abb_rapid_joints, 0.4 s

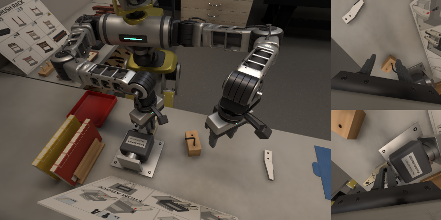R joints 95 -10 -87 67 94 -94 -164, 419 127 85, 0 0 -100, 88 -48 0, 9. L joints 115 59 -104 86 102 -98 -117, 470 363 153, 0 0 -100, 61 -79 0, 55. Torso joints 255. Base. Camera 774 269 638, -62 -14 -77, -18 98 -4
T_ROB_R: MoveAbsJ [94.8,-10.3,-87.2,67.1,93.7,-93.5,-163.8], vmax, fine, tool0;
T_ROB_R: g_MoveTo 8.8;
T_ROB_L: MoveAbsJ [114.9,59.2,-104.2,85.5,102.0,-98.4,-116.6], vmax, fine, tool0;
T_ROB_L: g_MoveTo 55.3;
Set_torso [255.1];
Set_base [0.0,0.0,0.0];

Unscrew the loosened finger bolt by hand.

T_ROB_R: MoveAbsJ [94.7,-10.3,-87.1,66.8,93.7,-93.7,-165.0], vmax, fine, tool0;
T_ROB_R: g_MoveTo 23.8;
Set_base [0.1,0.0,0.0];
